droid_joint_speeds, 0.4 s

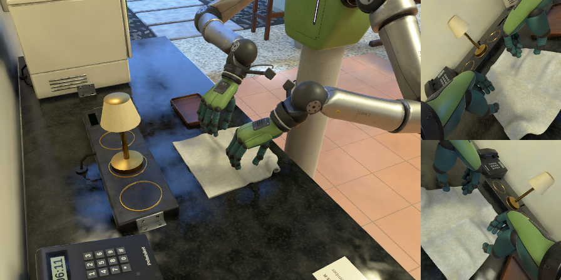R joints 62 -1 -85 88 26 -76 65, 497 189 43, 5 2 -100, 91 41 6, 31, tips 15 24 124, 21 69 125, 4 70 125, -13 70 122, -28 72 109. L joints 4 50 -2 111 58 -65 -7, 498 345 47, 6 -4 -100, -91 41 -8, 30, tips 15 -24 125, 21 -69 125, 4 -69 125, -12 -70 122, -28 -72 109. Camera 869 924 600, -34 -73 -59, -91 42 1

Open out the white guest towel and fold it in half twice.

[0.19, -0.16, -0.08, -0.69, 0.26, 0.48, -0.22, 0.68, 0.000, 0.000, 0.000, 0.000, 0.000, 0.000, 0.000, 0.000, 0.000, 0.000, 0.000, 0.000, 0.000, 0.000, 0.000, 0.62, -0.24, -0.37, -0.57, -0.08, -0.03, -0.19, 0.69, 0.000, 0.000, 0.000, 0.000, 0.000, 0.000, 0.000, 0.000, 0.000, 0.000, 0.000, 0.000, 0.000, 0.000, 0.000]
